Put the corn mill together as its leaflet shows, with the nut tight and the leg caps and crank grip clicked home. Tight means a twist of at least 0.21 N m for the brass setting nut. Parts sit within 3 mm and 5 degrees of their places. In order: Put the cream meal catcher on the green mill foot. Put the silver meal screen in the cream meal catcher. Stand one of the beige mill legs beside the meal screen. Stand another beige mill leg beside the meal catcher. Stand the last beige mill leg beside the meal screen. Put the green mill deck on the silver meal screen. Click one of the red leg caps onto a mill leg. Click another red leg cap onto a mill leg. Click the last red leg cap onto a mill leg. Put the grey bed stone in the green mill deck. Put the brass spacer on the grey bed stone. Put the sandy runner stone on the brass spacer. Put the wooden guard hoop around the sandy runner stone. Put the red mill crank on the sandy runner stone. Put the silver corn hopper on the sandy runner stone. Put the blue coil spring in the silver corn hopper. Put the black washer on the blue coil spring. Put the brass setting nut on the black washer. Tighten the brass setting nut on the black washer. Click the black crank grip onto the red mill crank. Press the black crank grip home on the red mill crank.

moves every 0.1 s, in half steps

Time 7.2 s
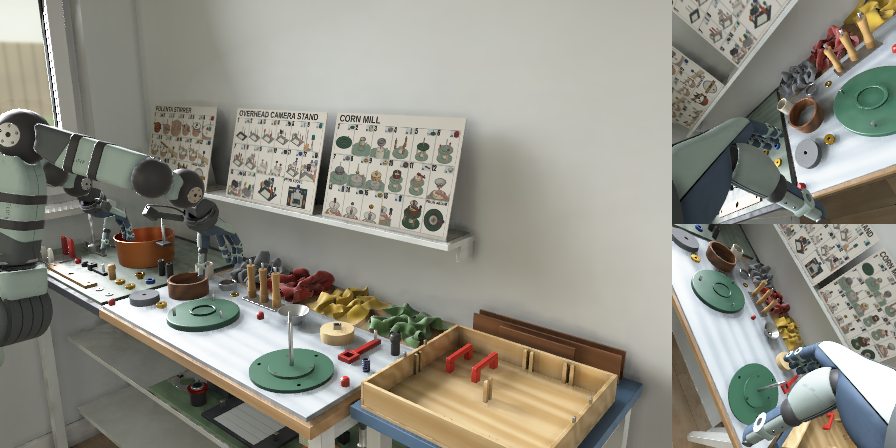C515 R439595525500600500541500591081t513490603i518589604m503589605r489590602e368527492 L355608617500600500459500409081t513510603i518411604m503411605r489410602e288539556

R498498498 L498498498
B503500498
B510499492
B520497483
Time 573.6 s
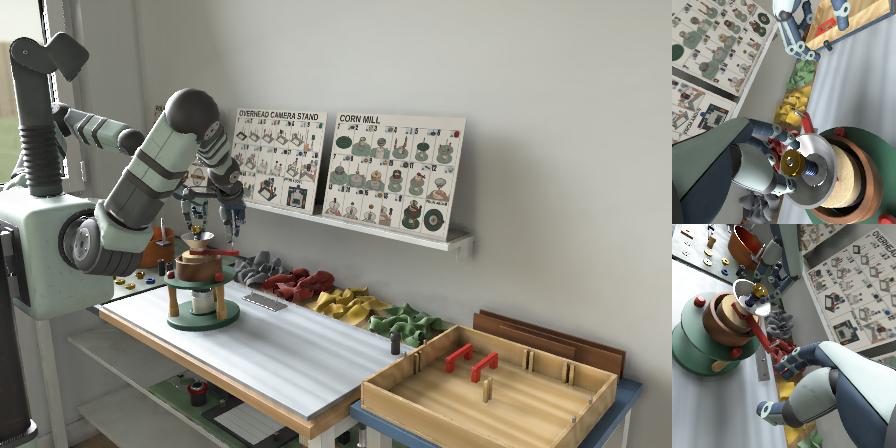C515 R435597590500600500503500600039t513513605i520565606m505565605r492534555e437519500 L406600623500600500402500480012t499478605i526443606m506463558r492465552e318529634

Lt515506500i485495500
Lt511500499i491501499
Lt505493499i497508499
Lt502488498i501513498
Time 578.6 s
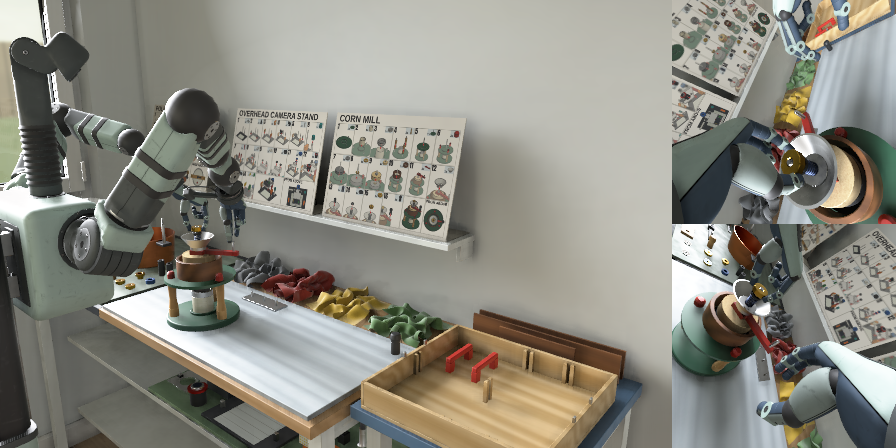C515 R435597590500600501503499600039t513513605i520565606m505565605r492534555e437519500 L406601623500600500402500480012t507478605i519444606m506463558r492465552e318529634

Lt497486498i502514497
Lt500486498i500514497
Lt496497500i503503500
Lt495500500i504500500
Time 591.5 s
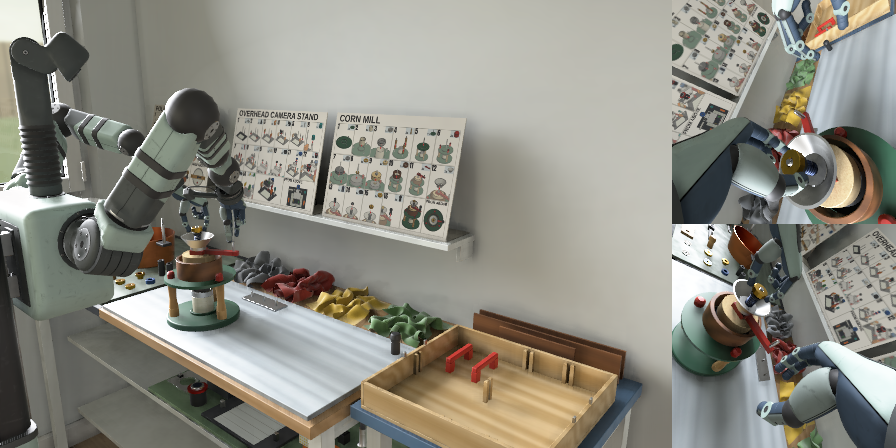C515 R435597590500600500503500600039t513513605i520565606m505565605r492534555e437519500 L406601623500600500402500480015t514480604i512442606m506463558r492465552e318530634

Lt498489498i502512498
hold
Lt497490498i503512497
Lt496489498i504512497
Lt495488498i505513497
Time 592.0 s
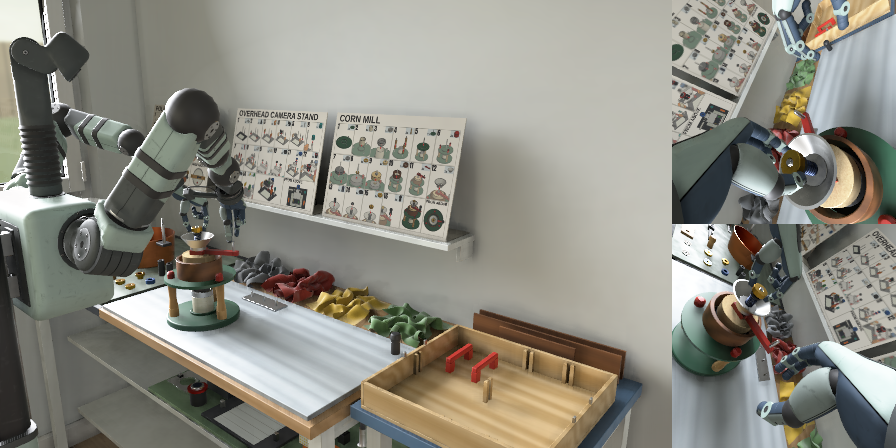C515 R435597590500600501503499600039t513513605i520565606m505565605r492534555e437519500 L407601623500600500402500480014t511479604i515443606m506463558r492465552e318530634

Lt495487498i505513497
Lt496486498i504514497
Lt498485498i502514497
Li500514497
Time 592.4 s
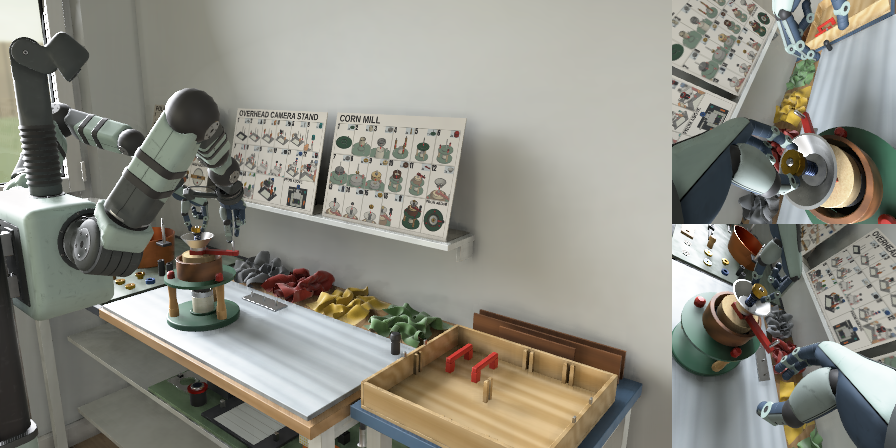C515 R435597590500600501503499600039t513513605i520565606m505565605r492534555e437519500 L406601623500600500402500480009t502476604i524446606m506463558r492465552e318530634

Lt496497500i503503500
Lt495501500i504500500
Lt495502500i503498499
Lt500505500i499495499
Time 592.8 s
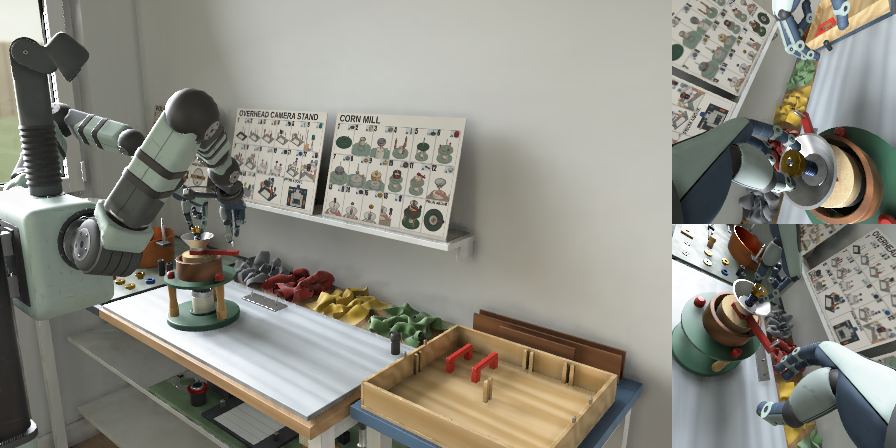C515 R435597590500600500503500600039t513513605i520565606m505565605r492534555e437519500 L406601623500600500402500480007t496475604i528448606m506463558r492465552e318530634

Lt508507500i492492500
Lt516508500i486492500
Lt516506499i485495500
Lt511500499i491501499
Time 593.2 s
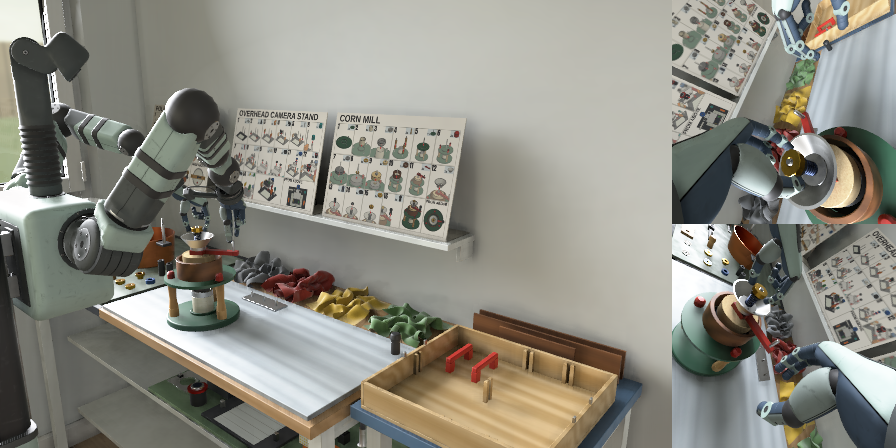C515 R435597590500600500503500600039t513513605i520565606m505565605r492534555e437519500 L406601623500600500402500480019t509482605i516439606m506463558r492465552e318530634

Lt505493499i497508499
Lt502488498i501513498
Lt498489498i502512498
Li502511498
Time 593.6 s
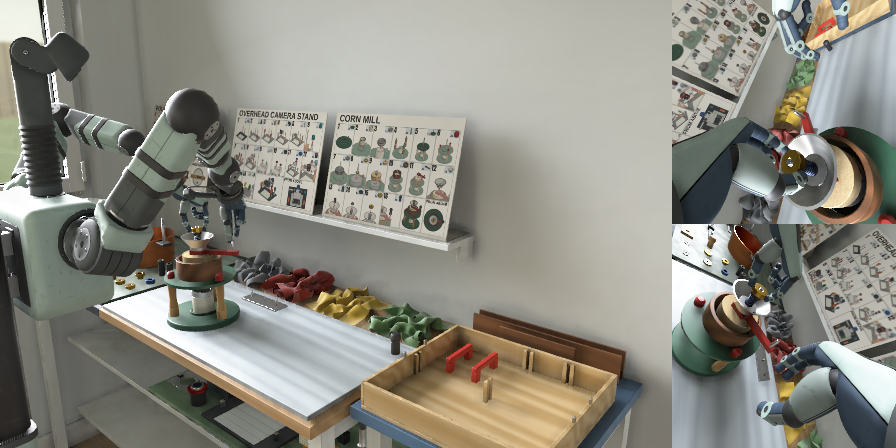C515 R435597590500600500503500600039t513513605i520565606m505565605r492534555e437519500 L407601623500600500402500480014t513479604i513443606m506463558r492465552e318530634

L498500498t497490498i502511498
Lt496489498i503511497
Lt495488498i504512497
Lt495487498i505513497
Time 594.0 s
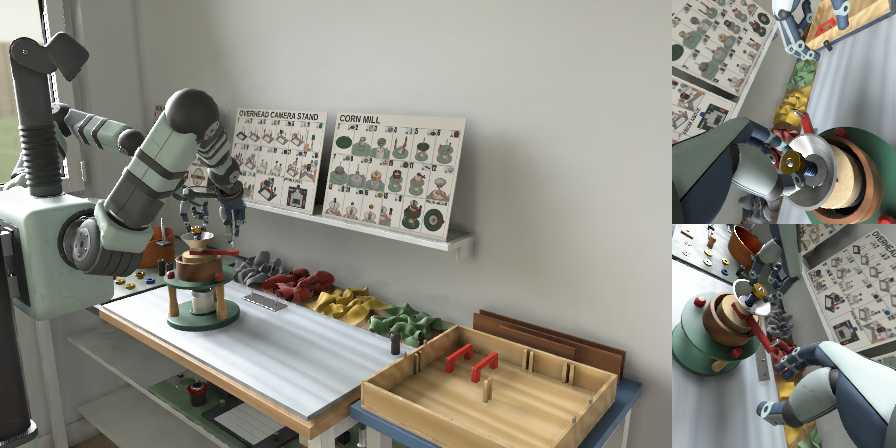C515 R435597590500600501503499600039t513513605i520565606m505565605r492534555e437519500 L407601623500600500402500480013t509479604i516443606m506463558r492465552e318530634

Lt496486498i505513497
Lt497485498i503514497
Li501514497
Lt495496500i503504500
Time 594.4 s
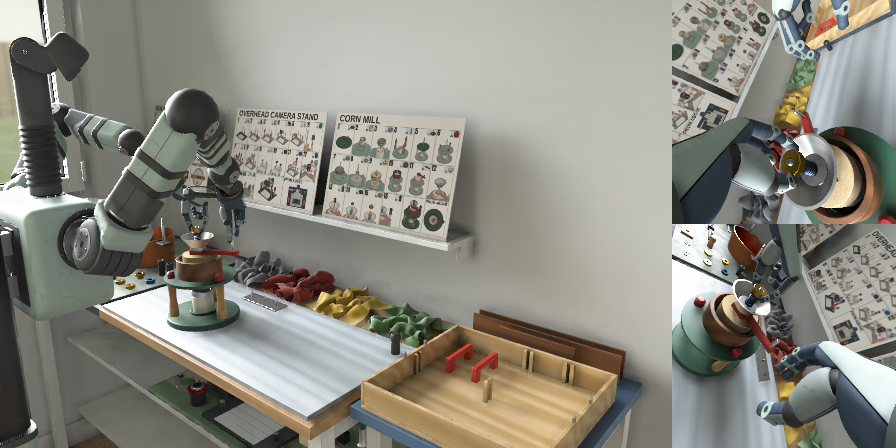C515 R435597590500600501503499600039t513513605i520565606m505565605r492534555e437519500 L406601623500600500402500480006t501474604i525447606m506463558r492465552e318530634

Lt495499500i504501500
Lt495502500i504499500
Lt499504500i502497500
Lt505507500i495493500
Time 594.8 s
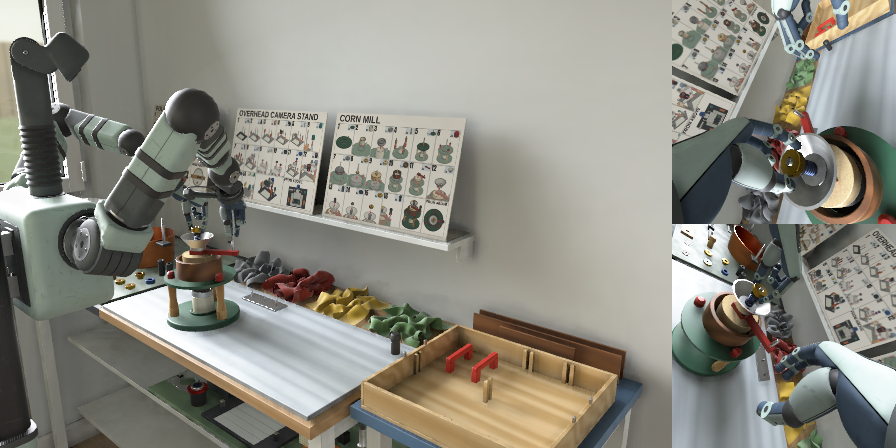C515 R435597590500600500503500600039t513513605i520565606m505565605r492534555e437519500 L406601623500600500402500480009t496476604i529446606m506463558r492465552e318530634

Lt513508500i488492500
Lt517507500i484494500
Lt513502500i488498500
Lt507496499i494505499
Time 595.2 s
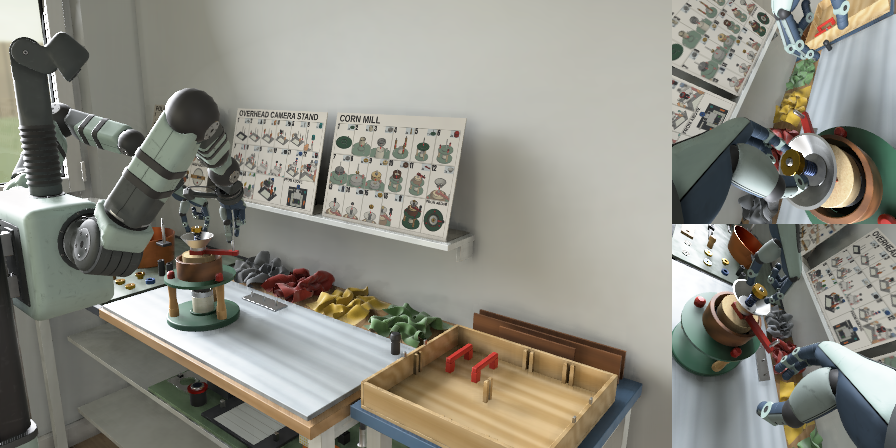C515 R435597590500600500503500600039t513513605i520565606m505565605r492534555e437519500 L406601623500600500402500480019t513483605i513439606m506463558r492465552e318530634

Lt502489498i499511498
Lt501487498i502513498
Lt498490498i502512498
Lt497490498
Lt496490498i503511497
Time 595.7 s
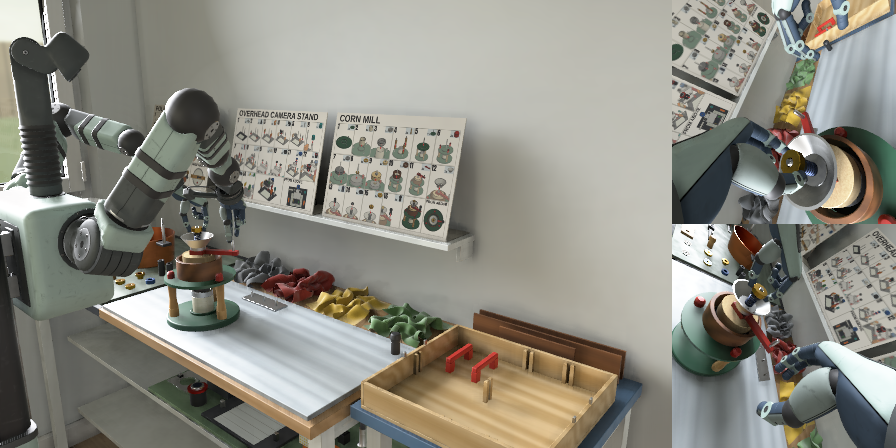C515 R435597590500600500503500600039t513513605i520565606m505565605r492534555e437519500 L406601623500600500402500480013t513479604i513443606m506463558r492465552e318530634

Lt496489498i505512497
Lt495488498i506512497
Lt495487498i505513497
Lt496486498i503514497
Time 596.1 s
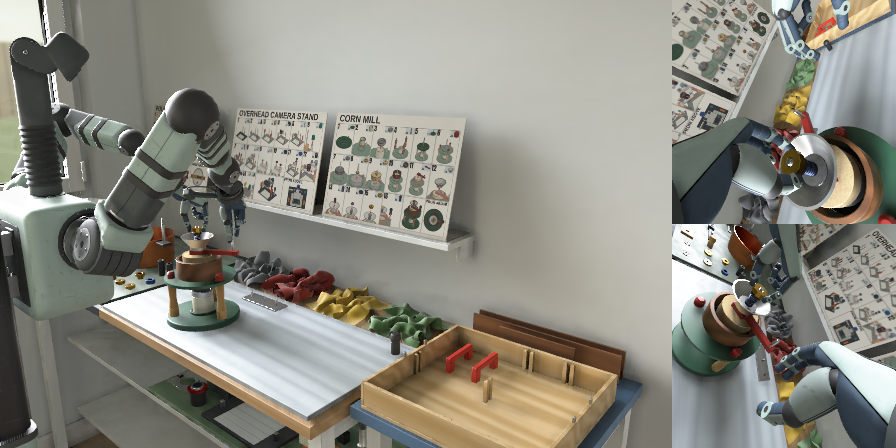C515 R435597590500600500503500600039t513513605i520565606m505565605r492534555e437519500 L406601623500600500402500480011t507478605i520444606m506463558r492465552e318530634

Lt498486498i501514497
Lt499486499
Lt495498500i503502500
Lt494501500i504499500
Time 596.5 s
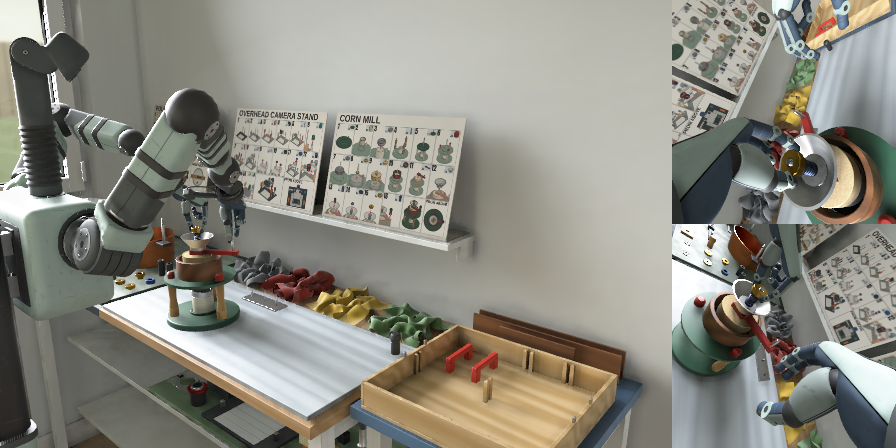C515 R435597590500600501503499600039t513513605i520565606m505565605r492534555e437519500 L406601623500600500402500480006t500474605i526448606m506463558r492465552e318530634

Lt496503499i504498499
Lt502506499i498495499
Lt510508500i491492500
Lt516508500i485492500
